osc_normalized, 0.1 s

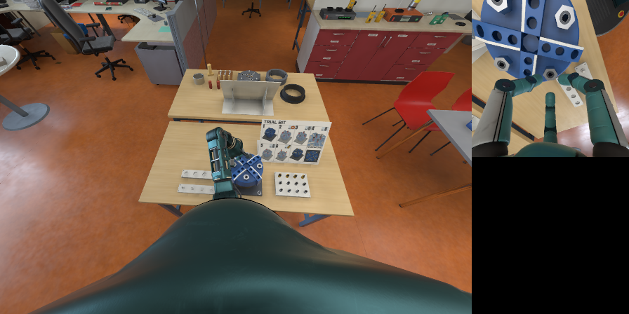R 526 -33 239, 0 0 -100, -33 95 0, 32, tips 0 -24 152, 21 12 152, -21 12 152. Camera 98 -6 961, 53 -5 -85, -9 -100 0

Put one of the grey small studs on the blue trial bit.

[-0.015, -0.089, 0.009, 0.000, 0.000, -0.055, 0.24, 0.000, -0.033, 0.000, 0.032, 0.018, 0.000, -0.031, 0.017, 0.000]
